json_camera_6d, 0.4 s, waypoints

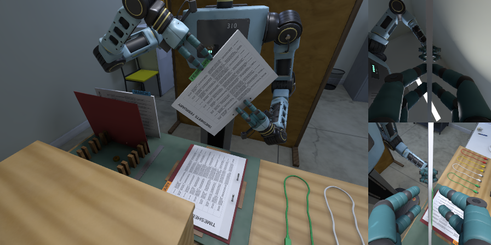R 54 -187 524, 74 54 40, 10 50 -86, 30, tips 18 -23 131, 19 23 131, -19 23 131, -19 -23 131. L 203 -60 620, -74 -53 -41, 11 51 -86, 0, tips 18 8 130, 19 -8 131, -19 -8 131, -19 8 131. Base. Camera 519, -5 -82 -57
{"right": {"position": [0.054, -0.187, 0.524], "rotation": [0.660, -0.682, -0.315, 0.101, 0.497, -0.862], "gripper": 0.030, "thumb": [0.018, -0.023, 0.131], "index": [0.019, 0.023, 0.131], "middle": [-0.019, 0.023, 0.131], "ring": [-0.019, -0.023, 0.131]}, "left": {"position": [0.203, -0.060, 0.620], "rotation": [-0.661, 0.680, 0.318, 0.110, 0.507, -0.855], "gripper": 0.000, "thumb": [0.018, 0.008, 0.130], "index": [0.019, -0.008, 0.131], "middle": [-0.019, -0.008, 0.131], "ring": [-0.019, 0.008, 0.131]}, "base": [0.000, 0.000, 0.000]}

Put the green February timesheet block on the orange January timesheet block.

{"right": {"position": [0.029, -0.182, 0.492], "rotation": [0.711, -0.628, -0.316, 0.089, 0.526, -0.846], "gripper": 0.030, "thumb": [0.018, -0.023, 0.132], "index": [0.019, 0.024, 0.131], "middle": [-0.019, 0.023, 0.131], "ring": [-0.019, -0.023, 0.131]}, "left": {"position": [0.198, -0.032, 0.595], "rotation": [-0.536, 0.835, 0.128, 0.103, 0.216, -0.971], "gripper": 0.000, "thumb": [0.018, -0.019, 0.113], "index": [0.019, 0.030, 0.100], "middle": [-0.019, 0.033, 0.099], "ring": [-0.019, -0.031, 0.099]}, "base": [0.000, 0.000, 0.000]}
